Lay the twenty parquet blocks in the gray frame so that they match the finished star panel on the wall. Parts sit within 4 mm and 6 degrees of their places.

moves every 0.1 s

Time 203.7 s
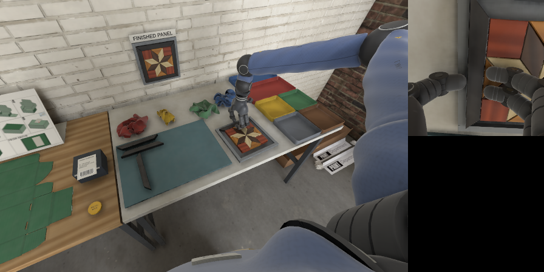C548 R546676433501600501546500411027t500474659i515524661m485523660e623545373

Rt500500499
Ri500500499
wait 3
R499490499
R498480498499500501500e501492499
R494474496499498501500e500488499
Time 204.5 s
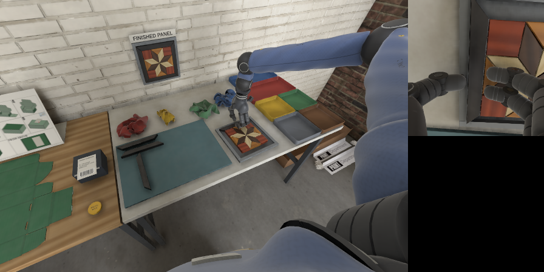C548 R545673433500600500546500411026t500474658i515524660m485523660e624543372

R488474492500496500500
R473481483500490500500
R458489474500485500500
R447495467500481499500e471497516
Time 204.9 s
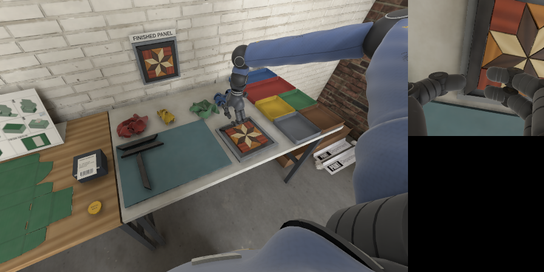C548 R534665427499600500558500419026t500474658i515524660m485523660e620539374

R441497463500479499500e466496518
R441497462499479500500e465494517
R442496460499478500500
R444496460500479500500
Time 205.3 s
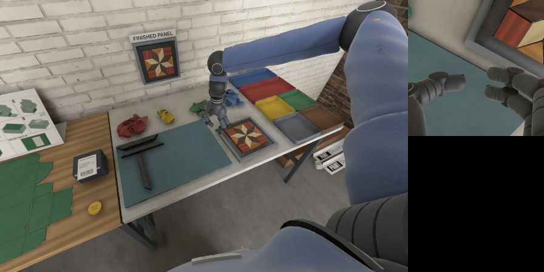C548 R510664410501600500581500441026t500474658i515524660m485523660e604536381

R443499459500479501500
R443499461499478501500e452500515
R443498462499479500500e448496514
R441496461499479500500e445496512
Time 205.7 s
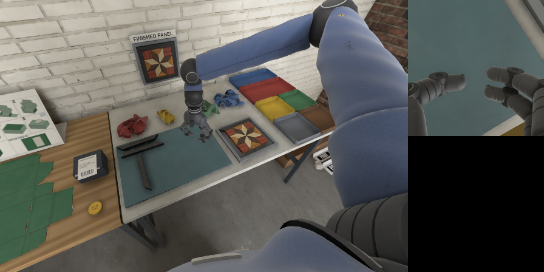C548 R485664393501600500596500470026t500474658i515524660m485523660e583535388

R442496461500479500500
R441497461500478501500
R441499461499478501500
R442500461499479500500e437499502
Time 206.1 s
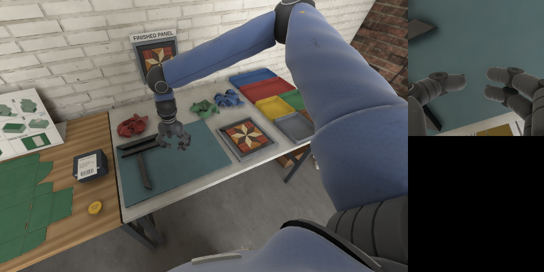C548 R460663376500600500600500503026t500474658i515524660m485523660e557534391

R444500462500479500500
R443502463500479501500
R448506466500481501500
R457510472500485501500
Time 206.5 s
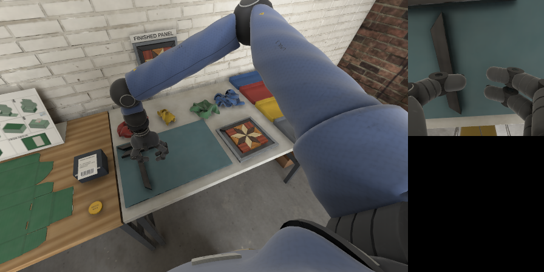C548 R436665361501600500594499534026t500474658i515524660m485523660e529535390

R468513479500489501500
R481514487500493501500
R491512493500497501500
R497508497
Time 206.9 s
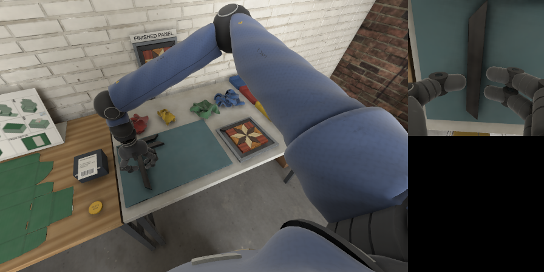C548 R427671355500600500589500545026t500474658i515524660m485523660e518540388

hold
R500500499500500500500
hold
hold
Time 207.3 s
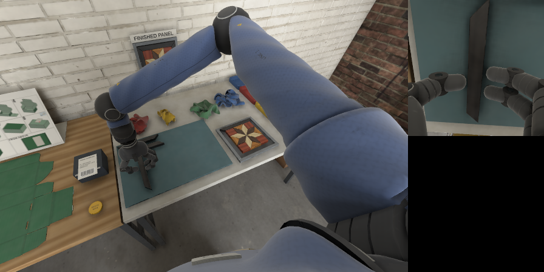C548 R427672354500600500589500545026t500474658i515524660m485523660e518540388

hold
R499504499
R498509499
R498510499
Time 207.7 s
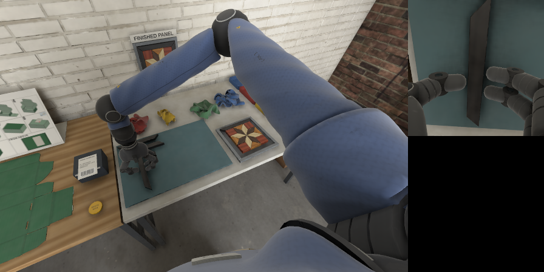C548 R426675354500600499589500545026t500474658i515524660m485523660e518542388

R499508499e496503499
R500505498501499500500e499501500
hold
hold
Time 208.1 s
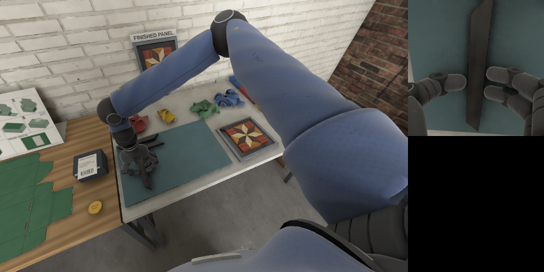C548 R426676354500600500589500546026t500474658i515524660m485523660e517542387

hold
Rt500504500i500496500m500496500
Rt500505500i500495500m500495500
Rm500495500
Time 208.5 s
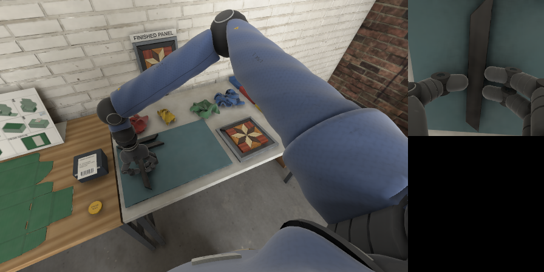C548 R426676354500600500589500546020t500478658i515520660m485520660e517542387

R499499499t500504500i500495500m500495500
Rt500499500i500500501m500499500
Rt500501498i500498499m500498498
Rm500498498
R499496499t500503499i500497499m500497499
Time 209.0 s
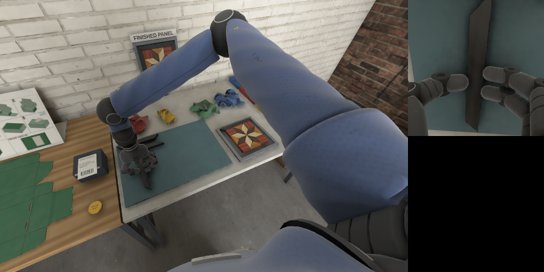C548 R426676354500600500589500545018t500478658i515519660m485518659e516542387

R499491499
R500486499t500504499
R500483498t500505498i500497499m500496499
R500483498i500496498
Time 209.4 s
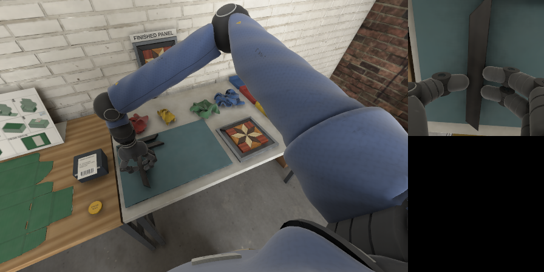C548 R426671354500600500589500546018t500478659i515519660m485519660e517539387

R500486498t500506497m500495498
R500492499i500495498
hold
Rt500507496i500494497m500494497
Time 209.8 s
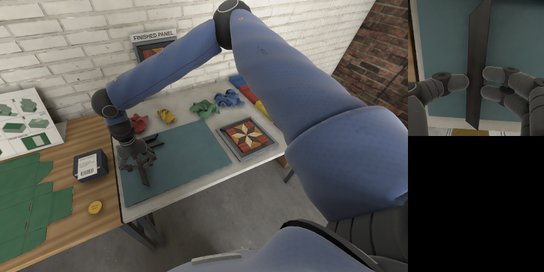C548 R426668354500600500589500546018t500478659i515519660m485518660e518537387

R499499499
R500498499500501500500t500508496i500493497m500493497
R504493500500502500500
R511488502500504500500t500509495m500492496
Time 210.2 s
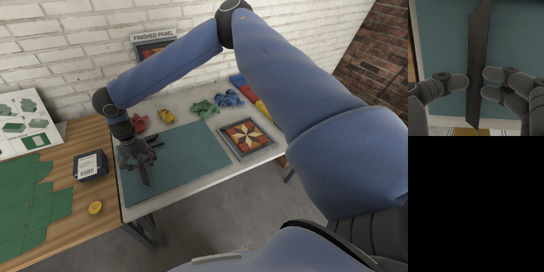C548 R428666355500600500590500544018t500478659i515518660m485518660e519536387

R528484506500508500500
R545483510500513500500t500510494i500492496
R555486512500517500500e557493507
R560492512500519499500e560494505
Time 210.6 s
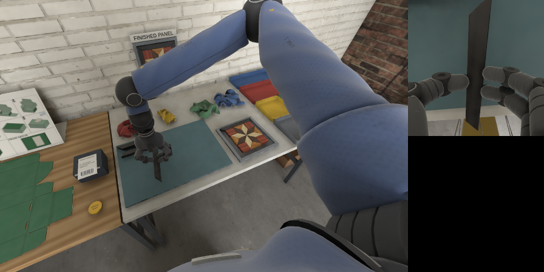C548 R448661359500600500597500524018t500478659i515518660m485518660e538533390

R561497513499520499500e565501503
R560499513499520499500e566504500
R560499513500519499500e565501496
R561499512500519499500e568502493
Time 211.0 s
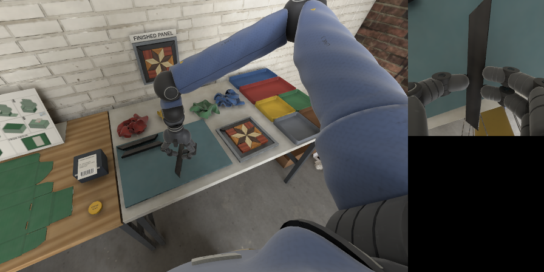C548 R474661366500600500600500494018t500478659i515518660m485518660e566532390

R563498512500519499500e571503489
R564498514500519499500e571502484
R562499514500519499500e568503480
R562499514500520499500e566504477
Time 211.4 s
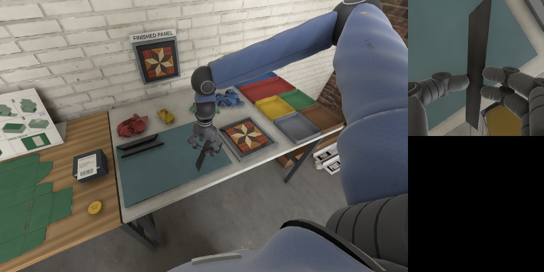C548 R502661373499600500594500465018t500478659i515518660m485518660e597533384

R559499515500519499500e565505474
R560500515500519499500e564506470
R561500514500520499500e561507467
R559498513500519499500e558506465
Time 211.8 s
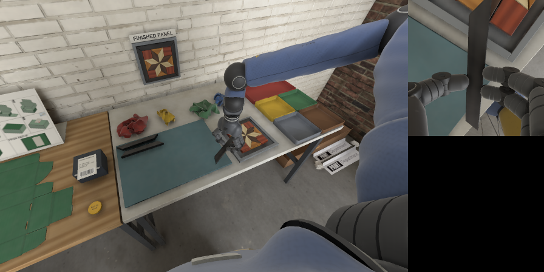C548 R528661380499600499579500439018t500478659i515518660m485518660e625535371

R561500513500519499500e556508462
R562501513501519499500e554509459
R560502513501519499500e549509459
R554504512500517499500e539511464
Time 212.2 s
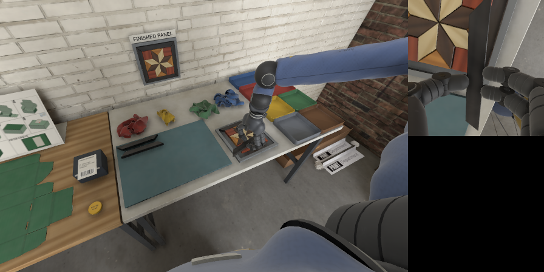C548 R555663386499600500559500419018t500478659i515518660m485518660e648539354

R545510511500514499500e528512472
R533516508501511499500e518511481
R519516504501507499500
R508512501
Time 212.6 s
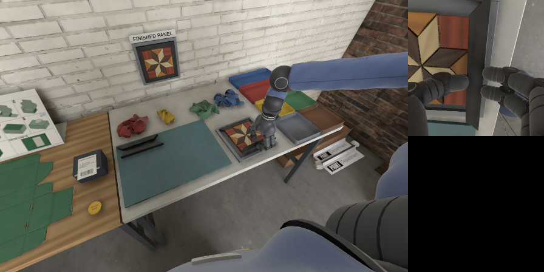C548 R567669389500600500546500411018t500478659i515518660m485518660e657543345

R502507499
hold
R499500498
R499499499
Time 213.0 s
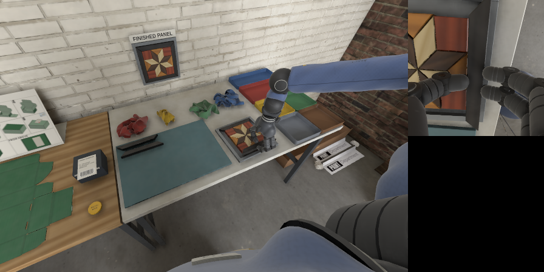C548 R568671389500600500547500412018t500478659i515518660m485518660e657544345

hold
hold
hold
hold
R500503498500500501500
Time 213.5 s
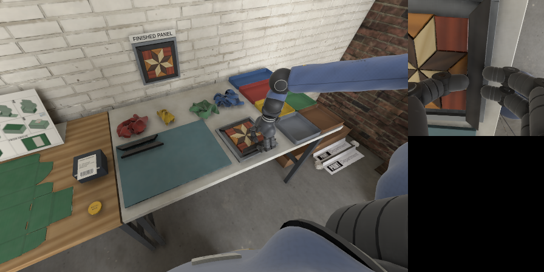C548 R568671389500600500547500412018t500478659i515518660m485518660e657544345

R500507498499501501500
R500506499499501501500
R499502500500500501500
R498500500500499501500
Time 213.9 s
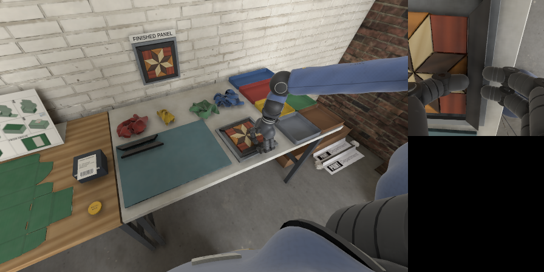C548 R568674389498600499546500411018t500478659i515518660m485518660e657545345

R498499501500500502500
R499500500499500502500
R500501499499500502500
R501500500
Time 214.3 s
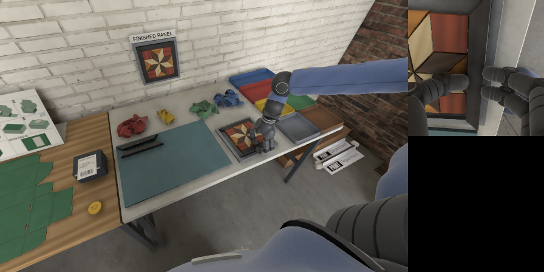C548 R568675390495600498546500411018t500478659i515518660m485518660e658546344

R502499500
R501500500501500499500
R500501499501500497500
R500501499501500497500
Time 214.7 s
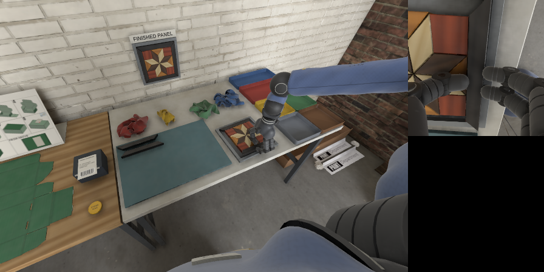C548 R568676390498600498546500411018t500478659i515518660m485518660e657546345

R499501499502500497500
R500500498
hold
R500499499500500500500
hold
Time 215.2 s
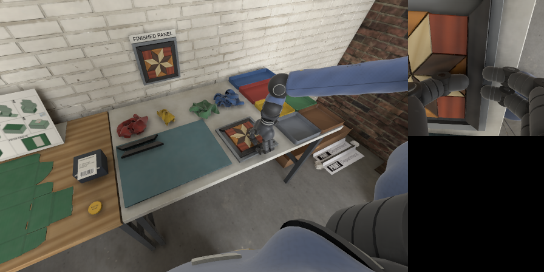C548 R568676390500600500546500411017t500478659i515518660m485518660e656546346

Rt500508496i500494497m500494498
Rt500503499i500498499m500498499
R500498499t500499500i500501500m500501500
Rt500498500i500502500m500502500
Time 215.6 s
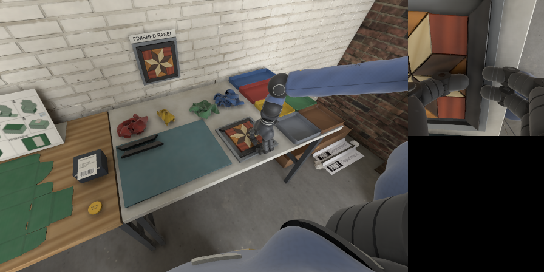C548 R568677390500600500546500411018t500478659i515518660m485518661e656546346

Rt500496500i500504500m500504500
Ri500505500m500505500
hold
hold
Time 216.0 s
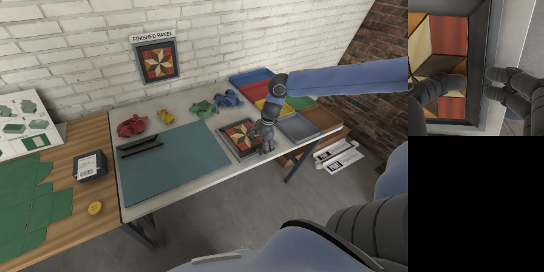C548 R568676390500600500546500411026t500474659i515523660m485523660e656546346

Rt500500499
hold
Rt500501500
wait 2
R499489499
R499479498
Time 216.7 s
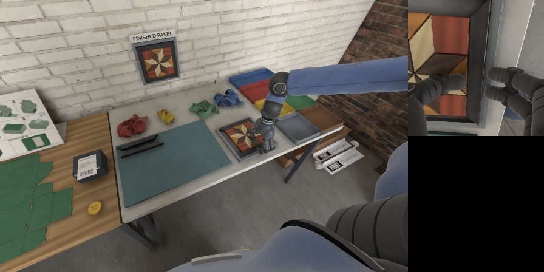C548 R568674390499600500546500411026t500475659i515524660m485524661e656546346

R495473497e499490499
R487473498500500499500
R468480499
R450488499
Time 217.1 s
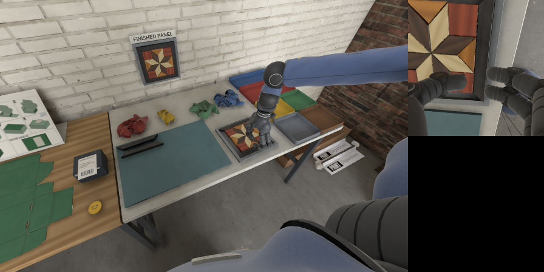C548 R558664390500600500546500411026t500475659i515524660m485524661e653541349

R440495500e457492541
R435498499500501500500e451493542
R434500498e446496541
R434500498e444499538
